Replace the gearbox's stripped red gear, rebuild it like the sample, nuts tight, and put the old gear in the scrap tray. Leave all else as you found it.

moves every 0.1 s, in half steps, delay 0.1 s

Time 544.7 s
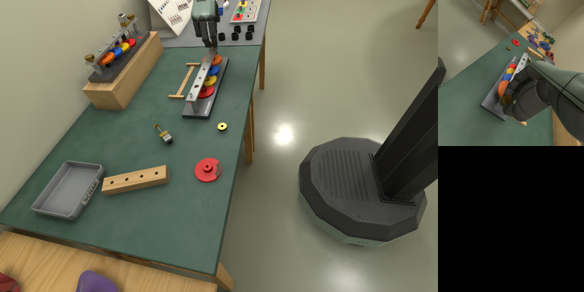C551 R479597452500600501476501403019t519536648i531575650m508574649r487549575e555541437

R500500500499566502500r500500497
R500500500499574502500r500501497
R500500500499578502500
R500500500500578500500t503511497r500501497
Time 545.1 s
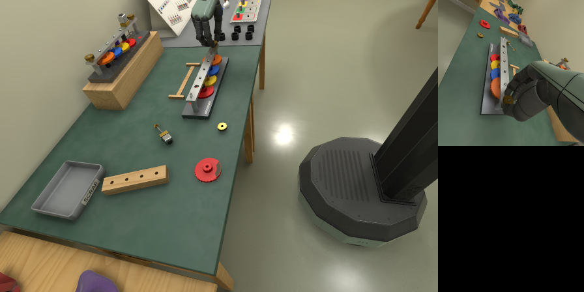C551 R479597452501600500432501427019t518536648i531574650m508574649r487549572e567556431

R500500500500576500500
R500502500502574501500
R500500500502572501500r500501498
R501500498500572500500
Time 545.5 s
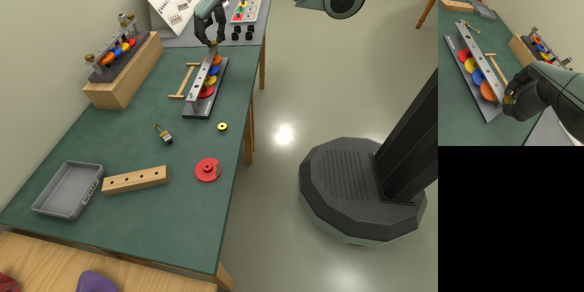C551 R480597452501600500402501478019t519536648i531574650m508574649r487550569e578566421

R500500500500572500500
R500500500502570501500
R500500500502568501500
R500500500500568500500
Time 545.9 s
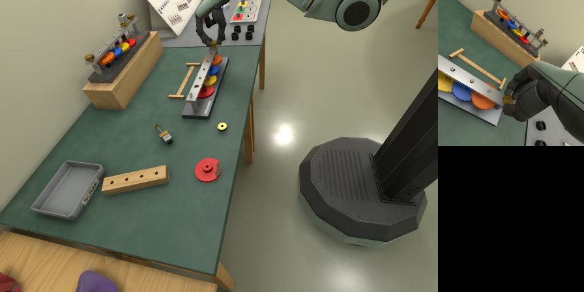C551 R480597452500600499405500533019t519536648i531574650m508574649r487551567e583570413

R500500500500568500500
R500500500501568498500
R500500500501570498500
R499500502500572500500
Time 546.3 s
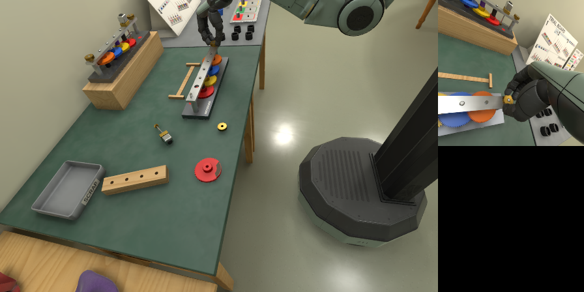C551 R480597452499600499435501576019t519536648i531574650m508574649r487551567e580570408

R499500502500574500500
R499500502501576498500
R499500502501580498500t502512497m500497499r500501500
R499500502499582497500
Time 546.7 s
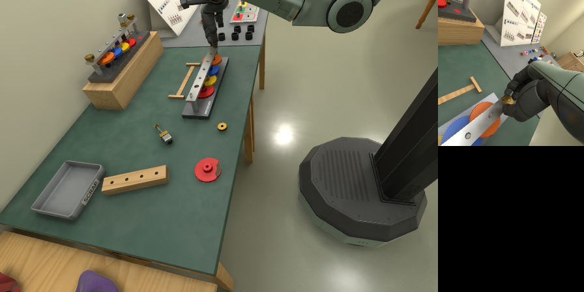C551 R480597451498600499487500599019t519536648i531574649m508573649r487551567e569564405

R499500502499560497500
R499500502501526498500
hold
hold
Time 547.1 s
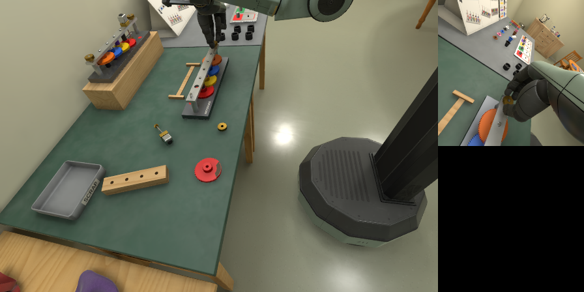C551 R480597451499600501530500595018t518536648i531573649m508574649r487552567e558556406

R501500503t502509498i499496499m500498499
Rt501502500i500499500m500499500
Rt500499500i500501500m500501500
hold
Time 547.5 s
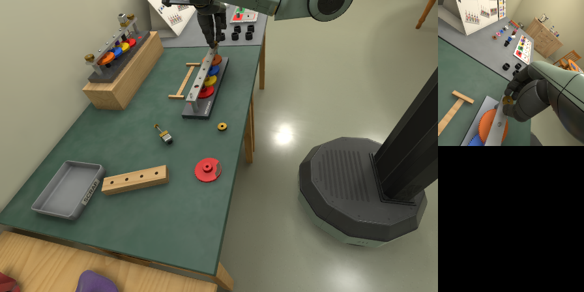C551 R480597451499600501530499595019t518535648i531573650m508574649r487552567e558556406

Ri500501500m500501500
Rt500500499i500502500m500502500
Rt500498500i500504500m500504500
Rt501495500i500507500m500507500r500498504
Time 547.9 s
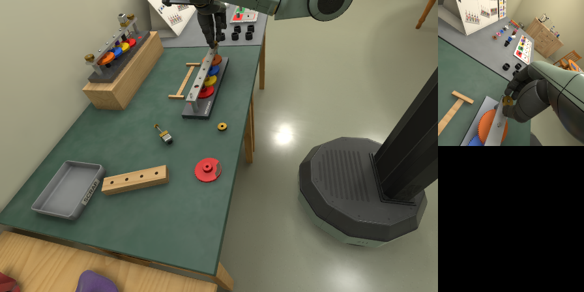C551 R480597451499600501530500596023t518533648i531575650m508575649r487552567e558556406

Rt502494500i500506500r500498506
Rt502497500i500505500m500504500r500499506
R500500500500492500500t501500500m500502500r500499507
R500500500500460500500m500501501r500499506
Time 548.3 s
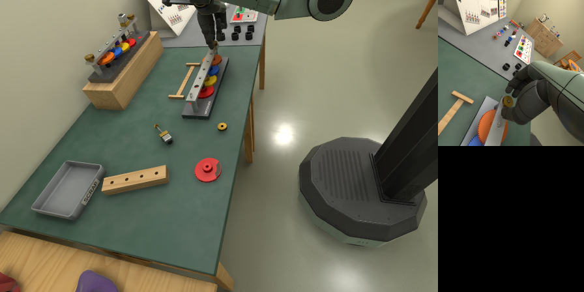C551 R480597452499600500529500596035t519528648i531582650m508582649r487550573e558556406

R501502498498430499500m500501501r500499505
R503500499500422500500
R502498501499422502500
R500500500499422502500
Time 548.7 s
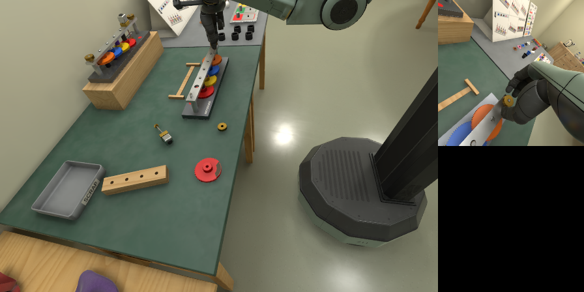C551 R480597451500600500486500599035t519529648i531583650m508583650r487549579e569564405

R500502500501426503500
R500500500501428503500
R500500500500430500500
R501500503500432500500
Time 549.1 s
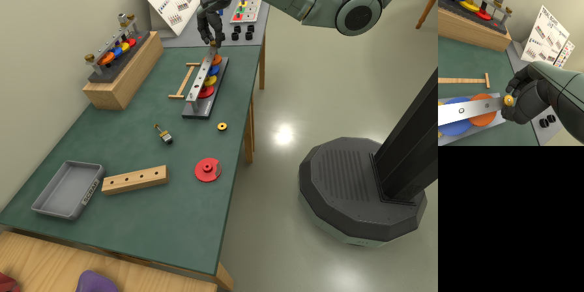C551 R480597452500600500434500575035t519529648i531583650m508583650r487549579e580570408

R501500503499430502500
R502500501499430502500
R499500502499430502500
R499500502499430502500
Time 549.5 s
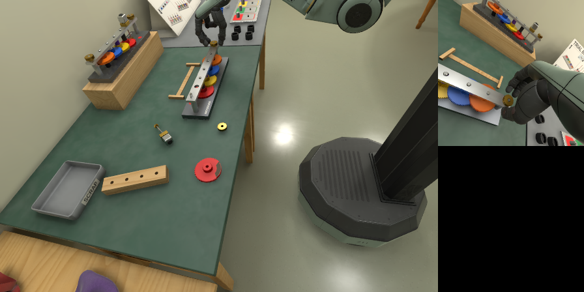C551 R480598452501600500405501531035t519529648i531583650m508583650r487549579e583570413

R499500502497430501500
R499500502498428499500
R499498502500424500500
R500496500498424499500
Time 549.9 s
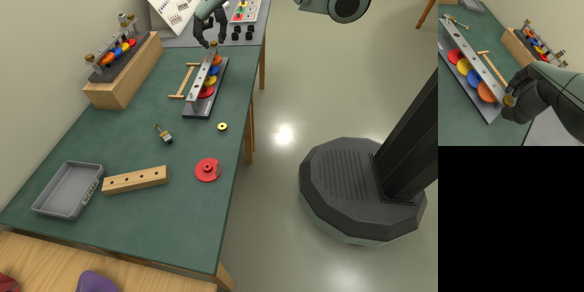C551 R479598452501600501403501477035t519529648i531583650m508583650r487549579e578566421

R500496500498422499500
R500498500498420499500
R500498500498422499500
R500498500498428499500
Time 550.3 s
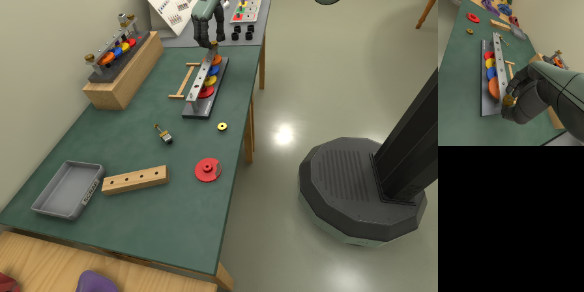C551 R479598452500600501433501426035t519529648i531583650m508583650r487549579e567555431

R500498500498436499500
R500496500500440500500
R500496500500454500500
R500498500500478500500
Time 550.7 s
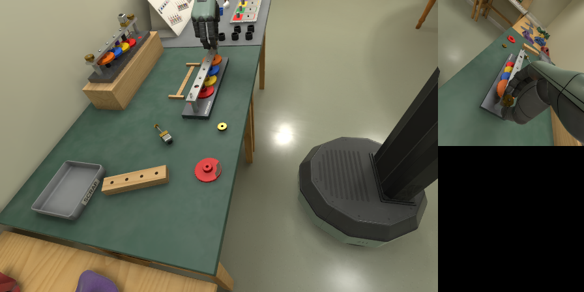C551 R479598452500600501478501402035t519529648i531583650m508583650r487549579e554541437

R500500500
hold
hold
Rt500501500m500498500
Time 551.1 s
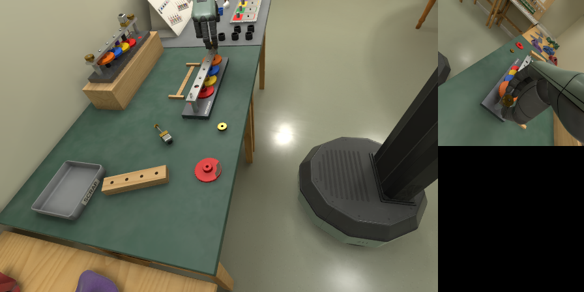C551 R479598452500600501488501401035t519529648i531583650m508583650r487549579e551537438

Rt500504500i500496500m500495500
Rm500495500
Rt500504501m500495500
Rt500503501i500496501m500495500
